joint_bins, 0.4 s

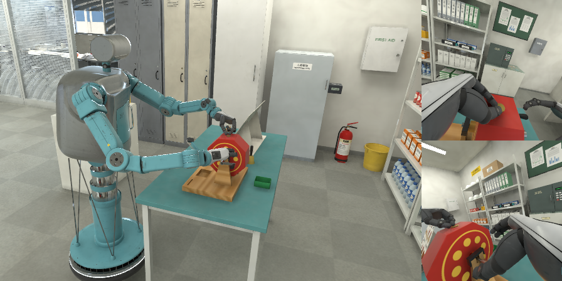R joints 41 30 -12 70 94 -49 -3, 645 -231 209, 17 86 -48, 96 -4 26, 80, tips 15 -1 124, 21 94 125, 4 94 125. L joints 65 0 -40 61 48 -45 53, 673 -88 262, 3 -83 -56, -100 -3 -1, 0, tips 18 -37 123, 17 -52 122, 7 -44 72. Torso joints 298. Base. Camera 592 -1433 756, 0 93 -37, 100 2 4

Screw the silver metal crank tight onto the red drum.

103 129 133 157 113 160 195 213 128 128 128 128 128 128 128 128 128 128 128 128 128 128 128 128 9 128 128 128 128 128 128 128 128 128 128 128 128 128
